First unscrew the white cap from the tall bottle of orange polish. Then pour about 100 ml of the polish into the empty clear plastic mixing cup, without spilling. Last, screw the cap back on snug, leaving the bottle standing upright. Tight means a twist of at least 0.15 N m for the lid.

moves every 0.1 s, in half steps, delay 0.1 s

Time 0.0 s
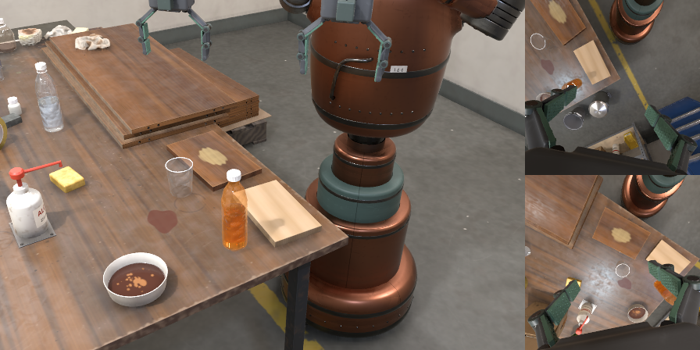C534 R447630576500600500598500478138e440576665 L540615514500600500598500479138e619586535

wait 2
L496504503500500502500
L487512507503502505500
L478524511506504511500e505514495
L467534517511504514500e505518495
R502498502 L456544524514504519500e507524492
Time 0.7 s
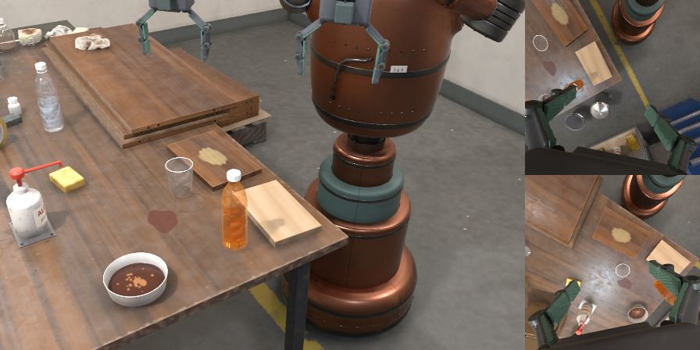C534 R447630576500600500598500478138e440576665 L538617514498600501597503478138e619587535

L445552530517506525500e506536491
L434558538521506530500e512544489
L426562546523506534500e514550489
L420564556529504539500e518556488
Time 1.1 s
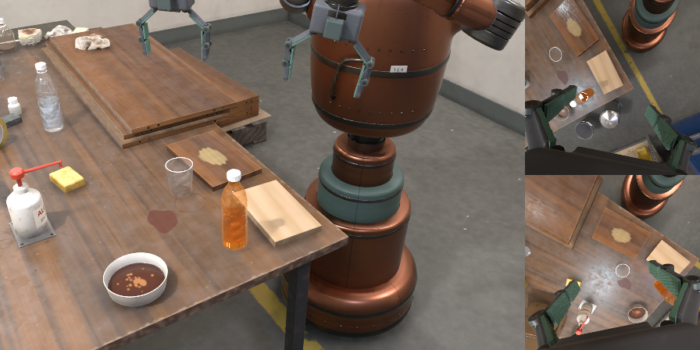C534 R447630576500600500598500478138e440576665 L530624519486599510596516476138e620592534

L414562565531502542500e522564489
L408558570537500548500e522568489
L408550577539498551500e527576490
L407542581544496554500e527580492
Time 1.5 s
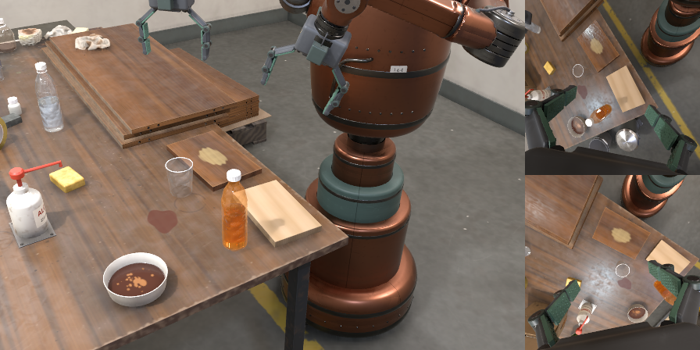C534 R447630576500600500598500478138e440575665 L516634528466591526589540478138e622601532

L409532580546492556500e530586496
L412520578551486557500e530588498
L418508574553482558500e535594501
L426498565555476558500e536598505
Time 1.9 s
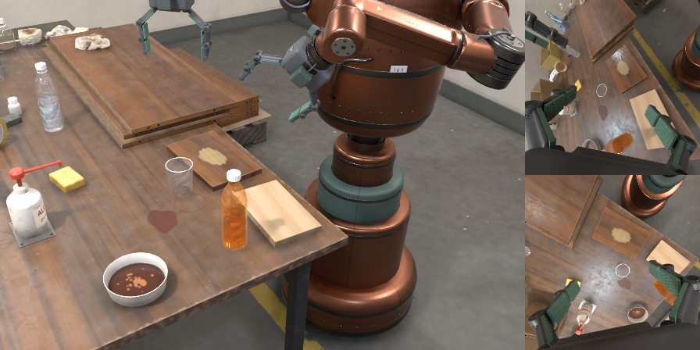C534 R447630576500600500598500478138e440575665 L501641541442569543574567494138e626613531

L433488551559472557500e537600511
L444482534561466555500e538600515
L455480518562462552500e539600518
L467482499563458548500e539600522
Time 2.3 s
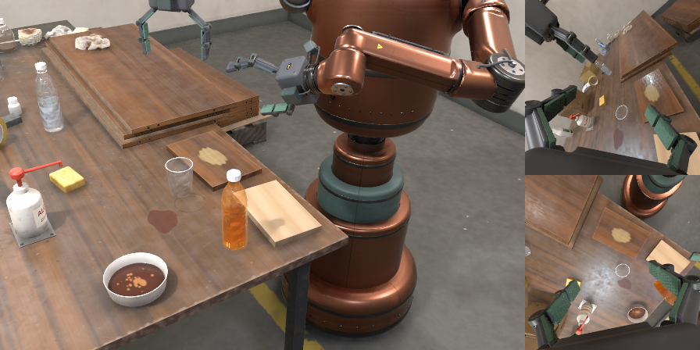C534 R447630576500600500598500478138e440575665 L490640550420533549550583526138e631628532

L479486480564454544500e538598527
L494496462564450540500e539596531
L506508450563446536500
L518522441561444530500
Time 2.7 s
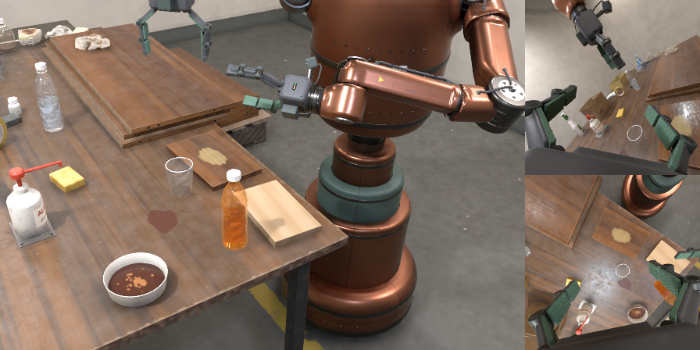C534 R447630576500600500598500478138e440576665 L485638548406497533519576562138e637642536

L529538435560444524500
R500500500 L539552433559444520500e534584544
L549566432558446514500e533584548
L556578437555446511500e531580549
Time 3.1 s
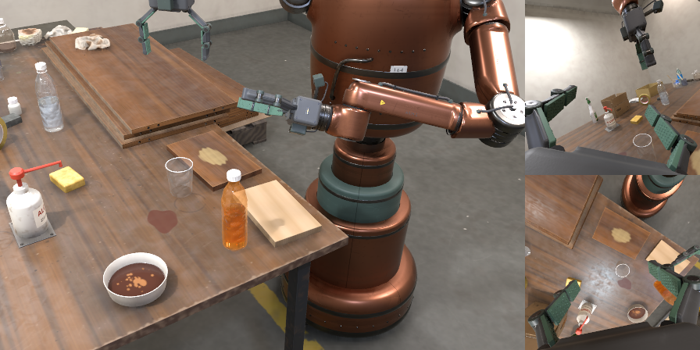C534 R447630576500600500598500478138e440576665 L489642539403477499487552584138e643655541

L561586442552450505500
L563592450547452502500
L565594460545456499500e523554542
L565592470540458496500e520546539
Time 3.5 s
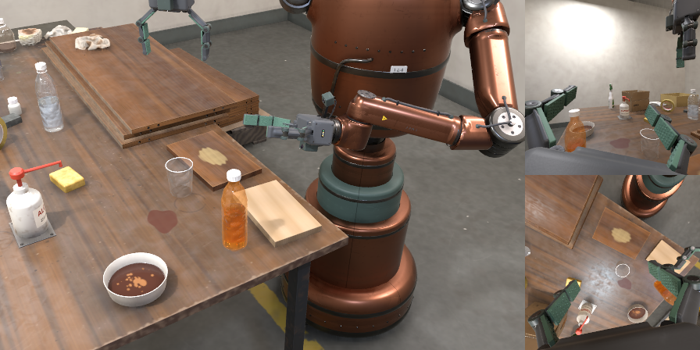C534 R447630576500600500598500478138e440576665 L498655529409478465460525588138e647667549

L563590479536462495500e520538535
L560584485531466493500e517534531
L553574489527472494500e514530528
L546562494523476495500e511524524
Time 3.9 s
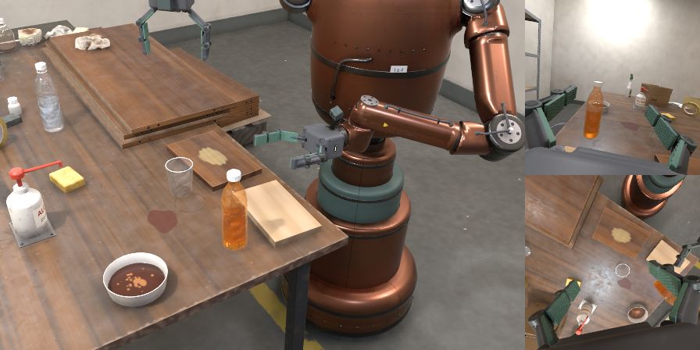C534 R447630576500600500598500478138e440576665 L508670525418489443442508581138e651674555

L538550498519482494500
L529536500513486495500
L518524500
hold
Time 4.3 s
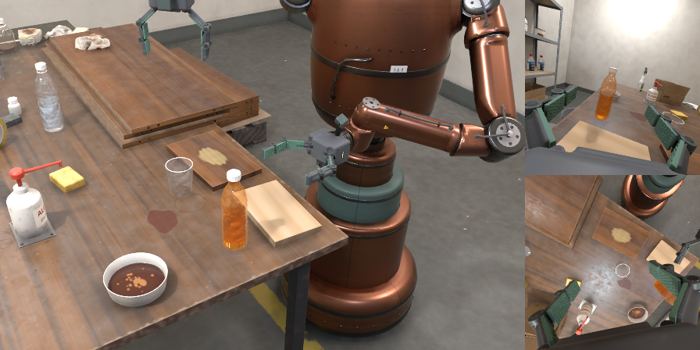C534 R447630576500600500598500478138e440576665 L514678524425498434434501575138e653677558

L504504499502498500500
hold
hold
hold
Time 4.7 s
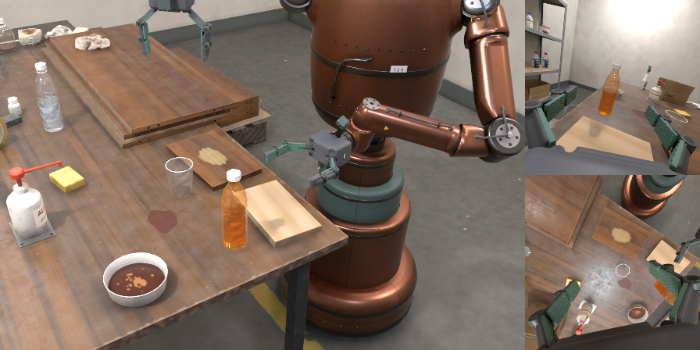C534 R447630576500600500598500478138e440576665 L515680524426500432432500574138e653678559

R504498497500502500500
R505498493500504500497 L498500498
R507500486500510500500 L495502497
R510500480500516500493 L492506493
R514502470500522500500 L488508490
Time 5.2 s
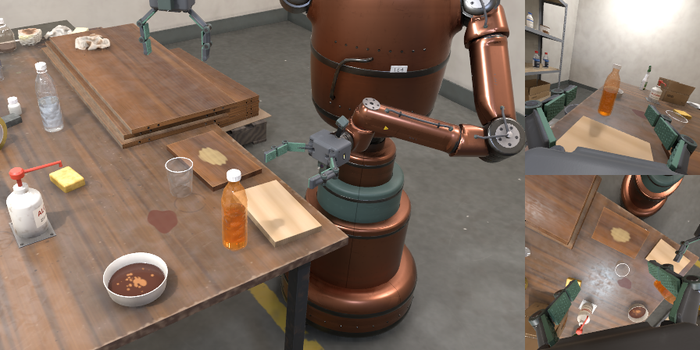C534 R448630576500600500597500476135e438578663 L515680524427500432432500573138e653678559

R519500463500526500495 L485510487
R523502452500532500500 L483512485
R527502443500538500492e486554421 L480514482
R532502436500544500500e493534420 L479518480
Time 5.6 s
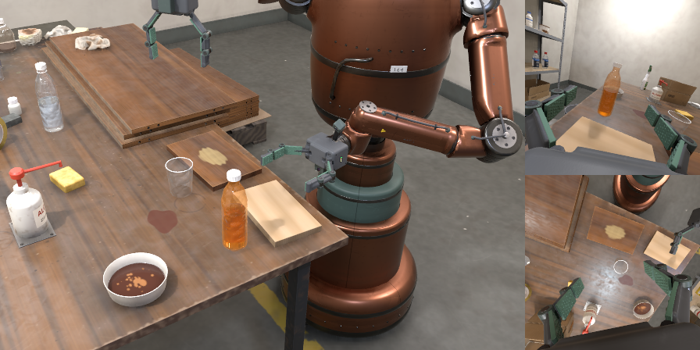C534 R450631570500600500593500463126e434590655 L513682522427500432432500573138e651678559

R535502433500548500491e500514422 L477518478500500500496
R537504431500550500500e504504423 L475518477
R537506431500550500491e508492431 L473516477500500500493
R536510429500550500500e511486434 L475516477
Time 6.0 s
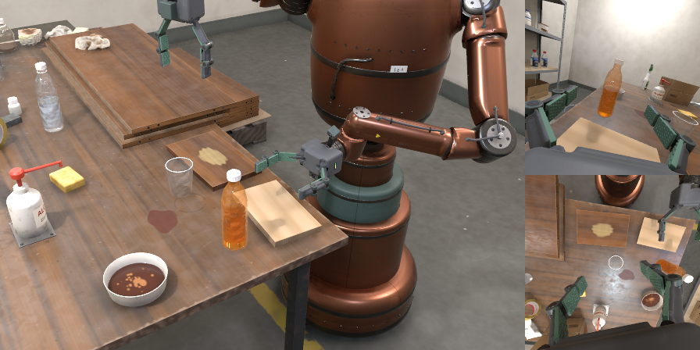C534 R455631560500600500581500441114e433595641 L509684519427500432432500573134e647678559

R536510429498550500491e512492432 L475514479
R536510429498550500500e514498430 L475514479500500500497
R537512431498550500491e516496431 L475514477500500500494
R537514431498550500500e517498435 L475514477
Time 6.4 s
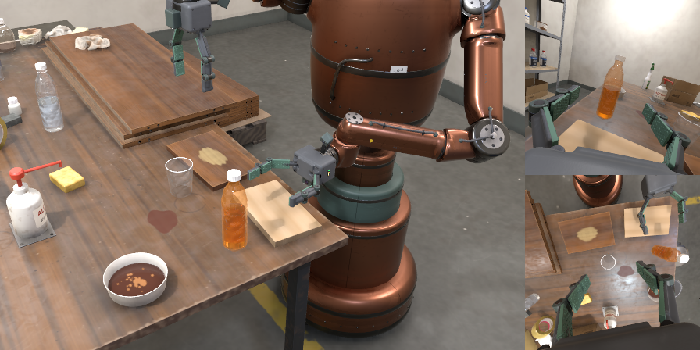C534 R461633549500600501561500421101e435593630 L505687515427500432432500573128e643678559

R534516429498550500491e520500430 L475512477500500500496
R534516429498550500500 L477510476
R534518429498550500491 L475510477500500500494
R534518429498550500500e525506435 L475510477
